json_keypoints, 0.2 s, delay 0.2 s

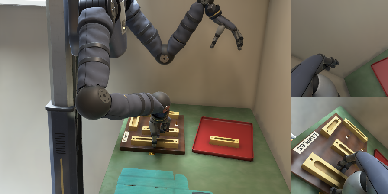R 268 -135 34, 1 -1 -100, 0 100 -1, 38, tips 15 20 124, 24 73 125, 6 73 125, -11 42 56, -22 42 51. L 542 222 331, 0 0 -100, -100 0 0, 96, tips 15 12 123, 21 -106 124, 4 -106 125, -13 -107 122, -28 -104 102. Camera 317 -1409 683, -7 93 -35, 100 8 4
{"right": {"points": [266.8, -134.0, 153.8, 267.9, -164.0, 34.0, 267.8, -106.1, 33.5], "thumb": [15.0, 20.0, 124.4], "index": [23.8, 73.0, 125.0], "middle": [6.5, 72.8, 125.0], "ring": [-10.5, 42.5, 56.0], "little": [-22.0, 41.7, 50.7]}, "left": {"points": [541.7, 222.4, 450.7, 483.6, 222.4, 330.7, 599.6, 222.4, 330.7], "thumb": [15.0, 12.0, 123.1], "index": [21.1, -105.6, 124.2], "middle": [4.0, -106.2, 125.3], "ring": [-12.6, -106.9, 121.5], "little": [-28.2, -104.3, 102.2]}}

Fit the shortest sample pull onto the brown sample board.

{"right": {"points": [267.4, -134.0, 170.3, 268.5, -166.9, 50.6, 268.4, -103.0, 50.1], "thumb": [15.1, 17.6, 124.4], "index": [23.8, 75.0, 125.0], "middle": [6.4, 76.5, 125.0], "ring": [-10.4, 41.7, 63.3], "little": [-21.0, 39.3, 57.3]}, "left": {"points": [541.8, 222.4, 450.7, 483.8, 222.4, 330.7, 599.8, 222.4, 330.7]}}
